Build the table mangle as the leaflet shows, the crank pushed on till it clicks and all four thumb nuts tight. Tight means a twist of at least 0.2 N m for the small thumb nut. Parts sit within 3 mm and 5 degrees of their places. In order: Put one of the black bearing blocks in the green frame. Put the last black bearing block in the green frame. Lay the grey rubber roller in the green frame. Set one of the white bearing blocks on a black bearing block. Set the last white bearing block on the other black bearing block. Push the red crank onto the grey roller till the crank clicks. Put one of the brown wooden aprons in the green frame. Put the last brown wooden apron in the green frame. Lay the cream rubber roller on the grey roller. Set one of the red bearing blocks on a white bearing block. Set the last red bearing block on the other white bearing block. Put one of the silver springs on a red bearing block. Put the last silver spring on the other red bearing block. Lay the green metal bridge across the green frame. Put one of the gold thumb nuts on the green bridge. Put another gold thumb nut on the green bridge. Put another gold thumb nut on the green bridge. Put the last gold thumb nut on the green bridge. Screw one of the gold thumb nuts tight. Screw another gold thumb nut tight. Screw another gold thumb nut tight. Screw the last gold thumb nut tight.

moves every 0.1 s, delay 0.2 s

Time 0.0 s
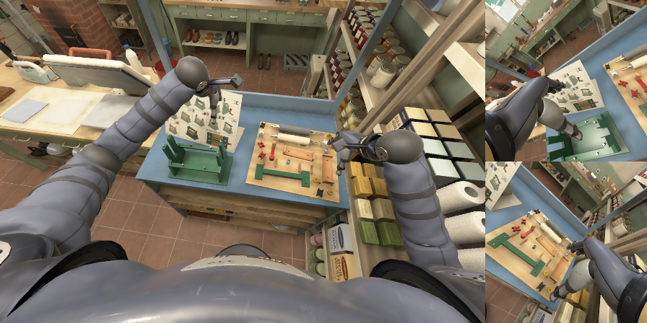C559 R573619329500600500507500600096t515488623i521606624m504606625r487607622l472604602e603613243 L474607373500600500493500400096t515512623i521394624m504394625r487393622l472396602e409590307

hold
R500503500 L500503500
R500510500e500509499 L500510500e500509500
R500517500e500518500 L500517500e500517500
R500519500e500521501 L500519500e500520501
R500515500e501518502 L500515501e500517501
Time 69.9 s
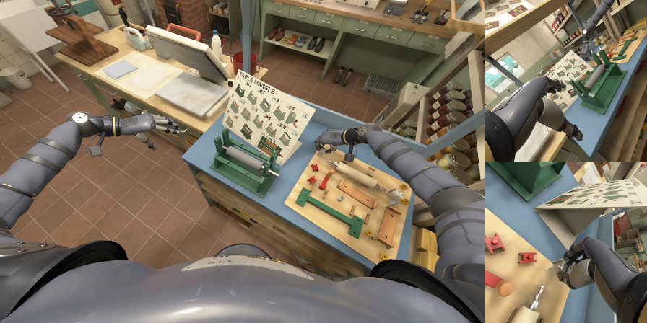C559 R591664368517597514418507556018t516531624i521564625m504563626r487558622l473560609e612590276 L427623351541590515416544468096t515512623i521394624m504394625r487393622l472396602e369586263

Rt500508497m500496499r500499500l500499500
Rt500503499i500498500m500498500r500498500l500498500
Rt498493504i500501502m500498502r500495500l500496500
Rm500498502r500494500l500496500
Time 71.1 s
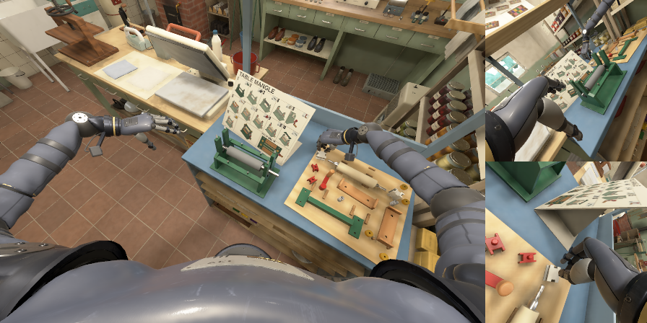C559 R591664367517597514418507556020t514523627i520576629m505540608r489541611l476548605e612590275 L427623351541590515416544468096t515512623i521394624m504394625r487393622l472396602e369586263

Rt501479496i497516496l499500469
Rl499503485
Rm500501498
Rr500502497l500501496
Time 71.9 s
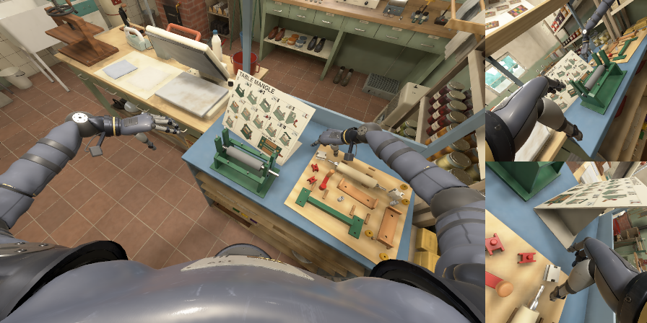C559 R592664368520597513421508561060t515495624i515595627m506544574r490540566l479539560e612590275 L427623351541590515416544468096t515512623i521394624m504394625r487393622l472396602e369586263

R500499509505524492500t500512500i500494499
R500499508506526492500t500503500i500499500
R500499507506526491500t500507500i501492500m500500498r500500498l500500499
R501500505506527491500t500504500i500496500m499500500r499500500l501500500
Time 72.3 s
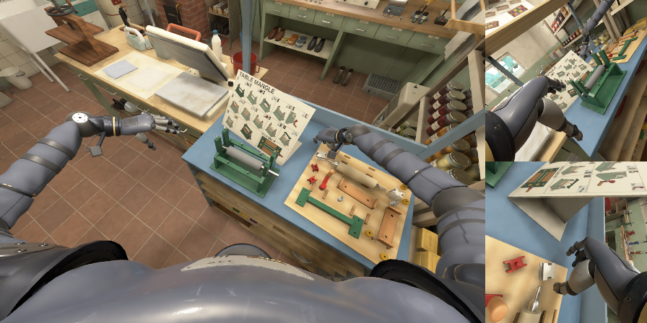C559 R592664372535593511447510584042t515508624i515587625m506544574r490540566l479539560e611590275 L427623351541590515416544468096t515512623i521394624m504394625r487393622l472396602e369586263

R501500502506527491500t500504500i500496500m500500501l500500501
R502500499506527490500t500502500i500497500m500500501r500500501l500500501
R501501496506526490500t501507500i501492500m500500498r500501498l500500498
R501504494505525491500t500501500i500498500m500500499r500500499l500500499
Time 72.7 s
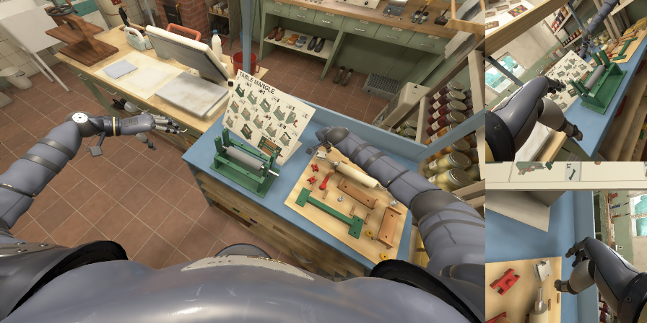C559 R594663373550587501486506599036t515512624i515582626m506544575r490540566l479539560e604598277 L427623351541590515416544468096t515512623i521394624m504394625r487393622l472396602e369586263

R501509494504521493500t500499500i500501500m500500501r500500501
R500514496502513495500m500500501r500500501l500500501
R500513497501506497500m500500501
R501506498500502499500i500501500
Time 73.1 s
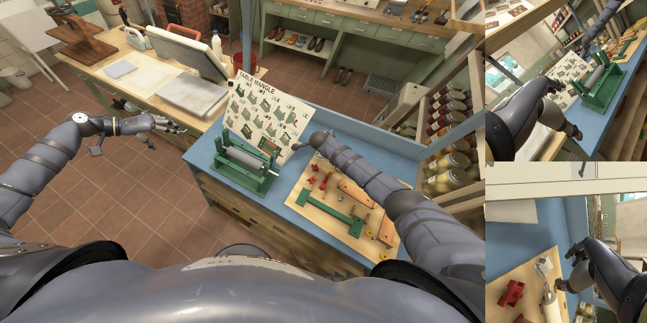C559 R594667371557582491516500599034t515513624i515580626m506544574r490540566l478539559e595604280 L427623351541590515416544468096t515512623i521394624m504394625r487393622l472396602e370586263

hold
R500500500
hold
R500504500
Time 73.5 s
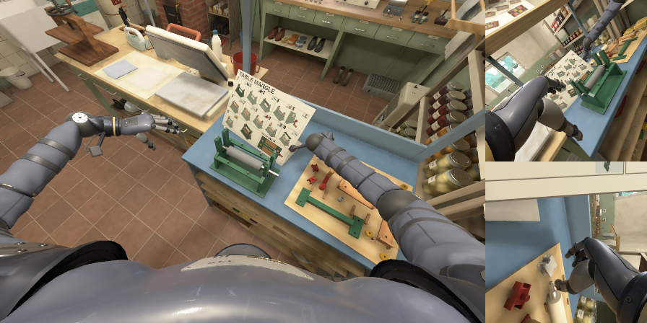C559 R594668370558581490518500598035t515512624i515581626m506544574r490540566l478539559e593604280 L427623351541590515416544468096t515512623i521394624m504394625r487393622l472396602e369586263

R500511500
R500518500500501500500
R500522500
R500520500
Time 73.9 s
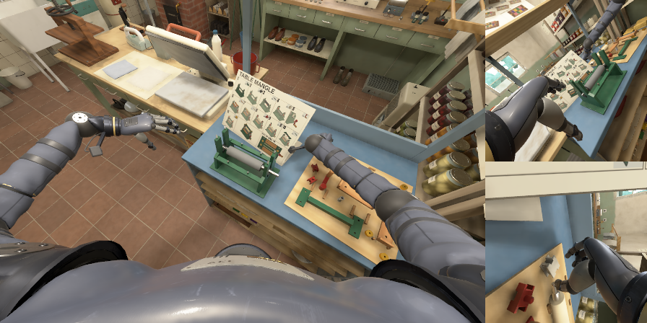C559 R594673370558581489519500598035t515512624i515581626m506544574r490540566l478539559e591605281 L427623351541590515416544468096t515512623i521394624m504394625r487393622l472396602e369586263

R500515500
R500508499
R500503499
hold
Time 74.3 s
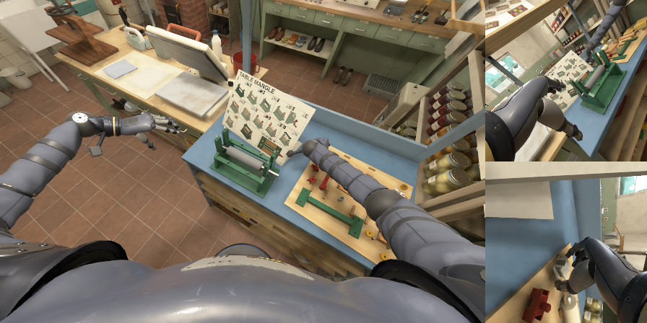C559 R594680370558581489519500598035t515512624i515581626m506544574r490540566l478539559e587607282 L427623351541590515416544468096t515512623i521394624m504394625r487393622l472396602e370586263

hold
Rt500504500i500496500
Rt500505500i500495500
Rt500505500i500495500
Rt500504500i500495500
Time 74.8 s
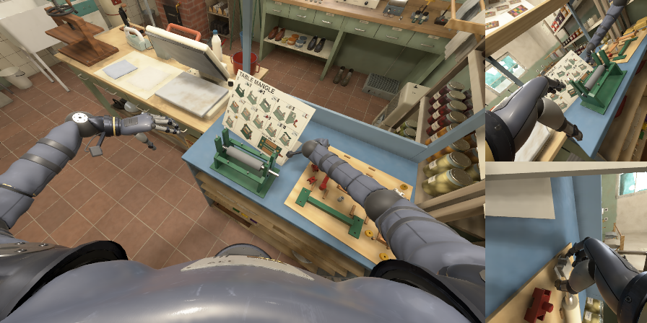C559 R594680370558581489519500598031t515515624i515578626m506544574r490540566l478539559e587607282 L427623351541590515416544468096t515512623i521394624m504394625r487393622l472396602e370586263

Rt500504500i500495500
Rt500504500i500495500
Rt500504500i500495500
Rt500504500i500495500
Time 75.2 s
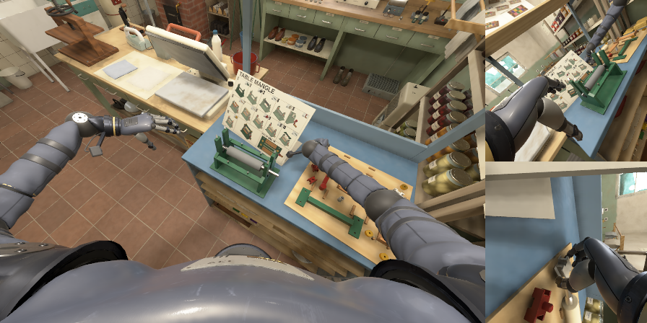C559 R594680370558581489519500598024t515519624i515573626m506544574r490540566l478539559e587607282 L427623351541590515416544468096t515512623i521394624m504394625r487393622l472396602e369586263

Rt500504500i500494500
Rt500505500i500494500
Rt500505500i500494500
Rt500504499i500495499
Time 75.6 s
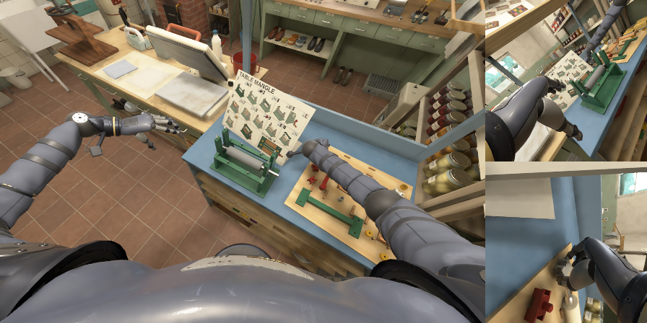C559 R594680370558581489519500598017t515523625i515568626m506544574r490540566l478539559e587607282 L427623351541590515416544468096t515512623i521394624m504394625r487393622l472396602e369586263

Rt500510498i501490497m500500497r500500498l501500498
Rt501517495i502484494r500500497
R500499500t501518495i502484495m500500497l501501497
R500495500t501519495i502484495m500500497r500500497e504496502
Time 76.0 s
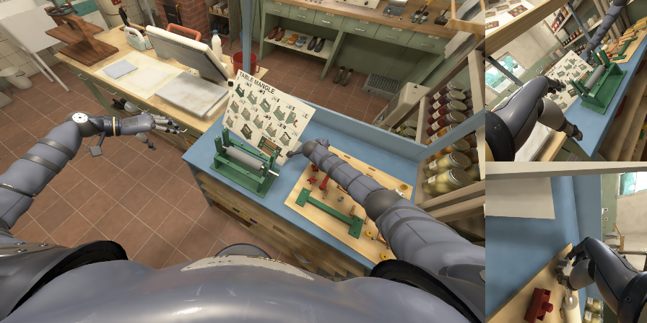C559 R594680370558581489519500598013t515525624i515564625m506544572r490540564l479539558e587607282 L427623351541590515416544468096t515512623i521394624m504394625r487393622l472396602e369586263

R500490500t501511498i502490498m500500497r500500497l501500498
R500484500t500507499i501493499m500500497l500500498
R500479500i501492498m500500497r500500497l500500498
R500479500t501508498m500500497l500500498
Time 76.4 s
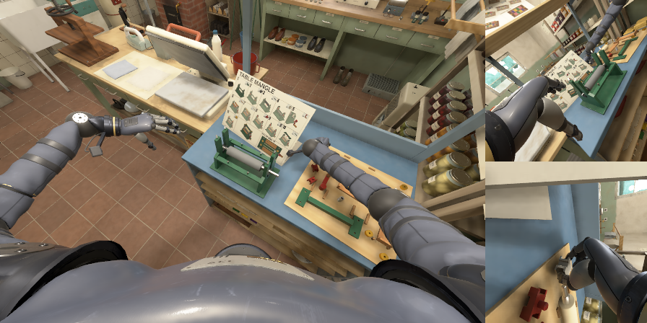C559 R594676370558581489519500598012t515527624i516564625m506544569r490540561l479540555e590606281 L427623351541590515416544468096t515512623i521394624m504394625r487393622l472396602e370586263

R501483500i501492498m500500497r500501497l500501498
R500491500
Rm500500497r500501498l500501498
hold
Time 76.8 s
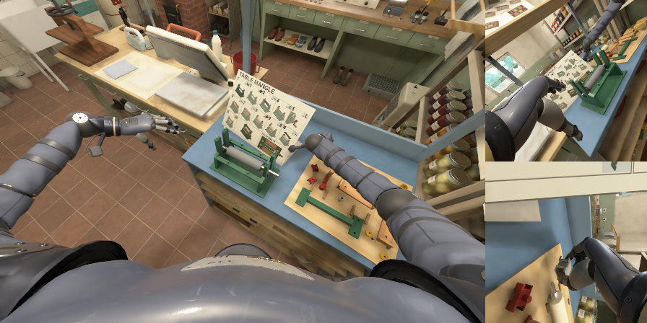C559 R594669370558581489519500598012t515526624i516564625m506544565r490541558l479541553e593604281 L427623351541590515416544468096t515512623i521394624m504394625r487393622l472396602e370586263

hold
R500494491504504502500m500501499r499501499l500501499
R500488480509510504500
R501483469514515505500t501509498i501492498
R500479463517517506500t501511497i501490497r500501499
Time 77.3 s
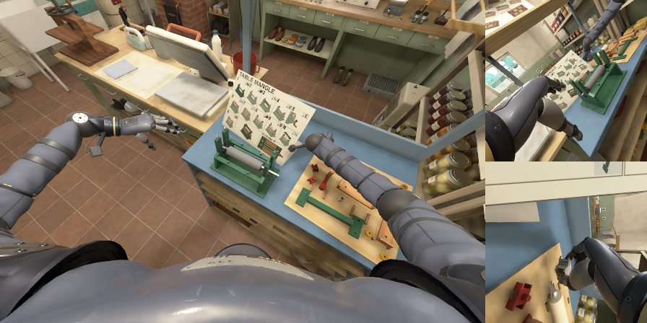C559 R594667367556583490523496597013t515527624i516564625m506544563r490542557l478542551e596605276 L427623351541590515416544468096t515512623i521394624m504394625r487393622l472396602e370586262

R500478460518519507500t502513497i502488496e519504468
R500479460519520507500t502515496i502486495
R500483460519520507500t502516496i503484495r500501500
R499489459518520507500t502518495i503482494
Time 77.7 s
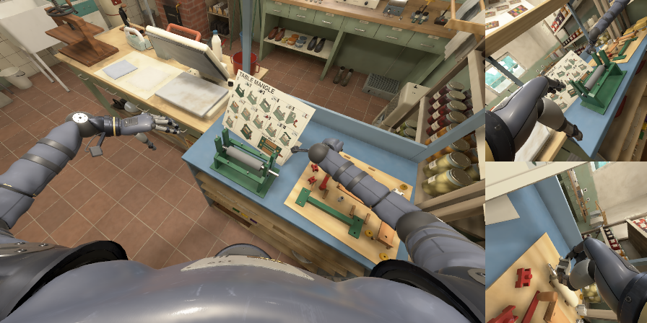C559 R594658352545589500549475583012t515527624i516563625m506545563r490543556l478542551e604607262 L427623351541590515416544468096t515512623i521394624m504394625r487393622l472396602e369586263

R499494459518520507500
R499499459519520507500i502482494e500508470
R499504459519520507500e497508470
R499508460519520507500e494510469
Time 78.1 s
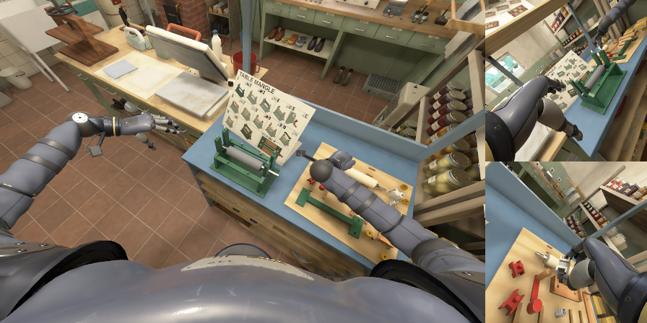C559 R593653334537592514574462555011t515528624i517563625m506545563r490543556l478542551e605611248 L427623351541590515416544468096t515512623i521394624m504394625r487393622l472396602e370586263

R498511459519520507500e491511468
R499511459519520507500e489509467
R498511460519520507500e482511462
R497512460519520508500t502515496i501485495e470515453
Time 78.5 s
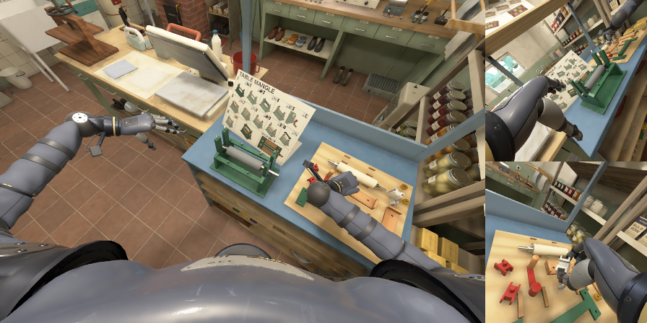C559 R592657317534589531590460518011t515528624i516563625m506545563r490543556l478542551e602614233 L427623351541590515416544468096t515512623i521394624m504394625r487393622l472396602e369586263

R497512459518520508500t503517495i502483494e460515447
R498512459518519507500t502515496i502485495e454511446
R498513460519519506500t502517495i502483494e449505448
R498514461519519506500i502482494e452499455
